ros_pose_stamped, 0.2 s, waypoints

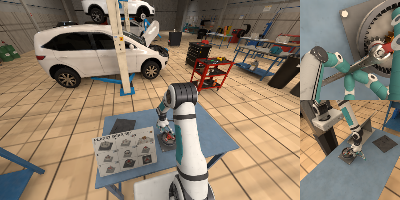R 551 -85 76, -2 -14 -99, -34 93 -12, 12, tips 0 -14 132, 98 -32 140, 7 11 132, -9 11 133, -104 -34 137. Base. Camera 27 167 883, 76 -18 -63, -23 -97 0
pose: {position: {x: 0.5506, y: -0.0855, z: 0.0756}, orientation: {x: 0.170, y: -0.983, z: 0.067, w: 0.019}}
gripper: {position: 0.0116}
thumb: {thumb_x: 0.0000, thumb_y: -0.0139, thumb_z: 0.1318}
index: {index_x: 0.0984, index_y: -0.0324, index_z: 0.1403}
middle: {middle_x: 0.0074, middle_y: 0.0111, middle_z: 0.1320}
ring: {ring_x: -0.0090, ring_y: 0.0109, ring_z: 0.1329}
little: {little_x: -0.1043, little_y: -0.0343, little_z: 0.1366}
base: {forward: 0.0000, left: 0.0000, turn_left: 0.000}

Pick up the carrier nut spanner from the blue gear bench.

pose: {position: {x: 0.5537, y: -0.0946, z: 0.0749}, orientation: {x: 0.087, y: -0.994, z: 0.066, w: 0.024}}
gripper: {position: 0.0000}
thumb: {thumb_x: 0.0000, thumb_y: -0.0098, thumb_z: 0.1290}
index: {index_x: 0.0983, index_y: -0.0324, index_z: 0.1404}
middle: {middle_x: 0.0090, middle_y: 0.0081, middle_z: 0.1316}
ring: {ring_x: -0.0091, ring_y: 0.0073, ring_z: 0.1303}
little: {little_x: -0.1050, little_y: -0.0346, little_z: 0.1363}
base: {forward: -0.0001, left: -0.0004, turn_left: 0.000}
